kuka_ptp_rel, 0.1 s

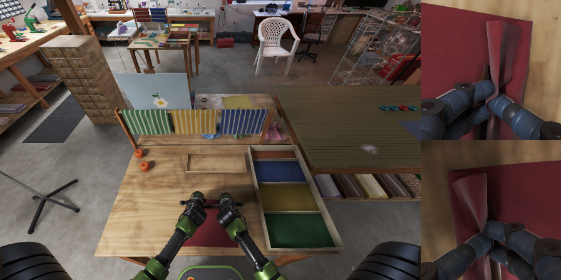R joints -31 -13 98 -36 -43 -132, 445 -75 33, 21 0 -98, -98 0 -21, 0, tips 0 -8 146, 12 3 147, -12 4 147. L joints -32 -11 97 -36 -44 -131, 451 62 33, 20 0 -98, 98 0 20, 0, tips 0 6 146, 12 -6 148, -12 -6 147. Torso joints 736. Base. Head 0 48. Camera 111 0 941, 67 0 -74, 0 -100 0

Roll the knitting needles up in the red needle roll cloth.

R: PTP_REL {A1 -0.06, A2 -0.05, A3 -0.01, A4 -0.08, A5 0.02, A6 0.12}
L: PTP_REL {A1 -0.13, A2 -0.11, A3 0.13, A4 -0.08, A5 -0.09, A6 0.13}
